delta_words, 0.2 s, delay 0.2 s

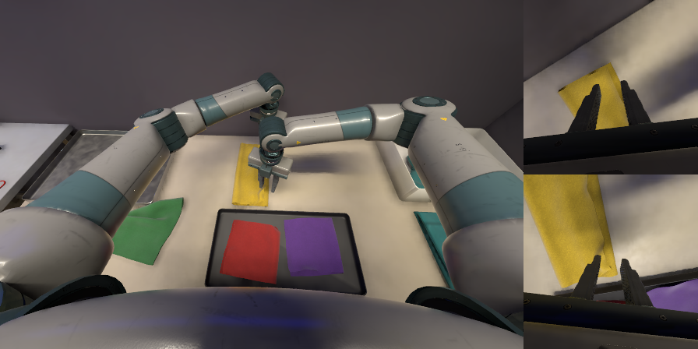R 22 594 353, -3 100 1, 92 3 -39, 36. L 23 588 579, -1 99 10, 92 4 -38, 37. Base. Camera 660, 0 83 56, 100 0 0

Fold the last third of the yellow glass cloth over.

R left 5 down 1 away 5 cw 19 open 6 L left 16 up 3 near 1 tipnear 1 cw 19 tipleft 1 open 6 B500500500
